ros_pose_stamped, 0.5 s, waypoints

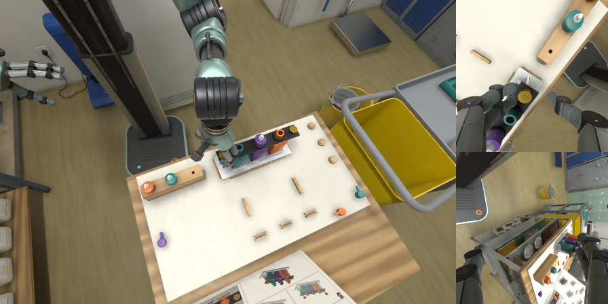R 188 -76 196, -3 76 -65, 1 65 76, 126, tips 0 -75 146, 12 74 147, -12 74 147. L 449 354 172, 1 0 -100, -73 -68 0, 44, tips 0 31 146, 12 -30 147, -12 -30 146. Base. Camera 660 321 692, -37 11 -92, 18 98 5
right_pose: {position: {x: 0.1885, y: -0.0764, z: 0.1957}, orientation: {x: 0.002, y: -0.909, z: -0.416, w: 0.017}}
right_gripper: {position: 0.1261}
right_thumb: {thumb_x: 0.0000, thumb_y: -0.0749, thumb_z: 0.1456}
right_index: {index_x: 0.0115, index_y: 0.0737, index_z: 0.1467}
right_middle: {middle_x: -0.0115, middle_y: 0.0737, middle_z: 0.1467}
left_pose: {position: {x: 0.4485, y: 0.3542, z: 0.1720}, orientation: {x: 0.916, y: -0.400, z: 0.003, w: 0.000}}
left_gripper: {position: 0.0439}
left_thumb: {thumb_x: 0.0000, thumb_y: 0.0309, thumb_z: 0.1456}
left_index: {index_x: 0.0115, index_y: -0.0300, index_z: 0.1467}
left_middle: {middle_x: -0.0115, middle_y: -0.0302, middle_z: 0.1463}
base: {forward: 0.0000, left: 0.0000, turn_left: 0.000}

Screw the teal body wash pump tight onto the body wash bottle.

right_pose: {position: {x: 0.1884, y: -0.0771, z: 0.1956}, orientation: {x: 0.003, y: -0.909, z: -0.416, w: 0.017}}
right_index: {index_x: 0.0115, index_y: 0.0736, index_z: 0.1468}
right_middle: {middle_x: -0.0115, middle_y: 0.0736, middle_z: 0.1468}
left_pose: {position: {x: 0.4783, y: 0.2108, z: 0.1376}, orientation: {x: 0.987, y: -0.163, z: 0.004, w: -0.002}}
left_gripper: {position: 0.0442}
left_thumb: {thumb_x: 0.0000, thumb_y: 0.0315, thumb_z: 0.1455}
left_index: {index_x: 0.0115, index_y: -0.0301, index_z: 0.1466}
left_middle: {middle_x: -0.0115, middle_y: -0.0308, middle_z: 0.1462}
base: {forward: -0.0001, left: 0.0000, turn_left: 0.000}
